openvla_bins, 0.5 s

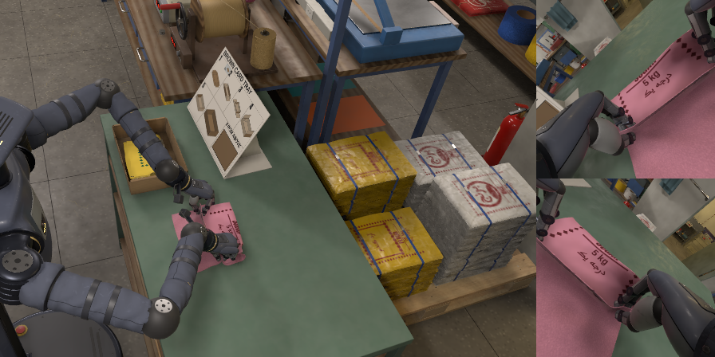R -142 243 1720, -9 67 74, 85 -33 40, 0, tips 16 34 125, 26 46 124, 6 49 124, -10 41 58, -21 41 52. L -219 108 1840, -7 70 71, -96 13 -23, 1, tips 15 -33 124, 25 -47 125, 6 -50 124, -10 -42 57, -22 -41 52. Base. Camera 2270, 11 -69 -72

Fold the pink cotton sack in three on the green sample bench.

126 110 106 126 125 133 0 128 129 128 128 129 129 128 127 128 128 129 127 128 129 127 128 110 107 125 125 132 0 128 126 127 127 129 128 128 130 128 128 127 127 128 127 127 128 128 128
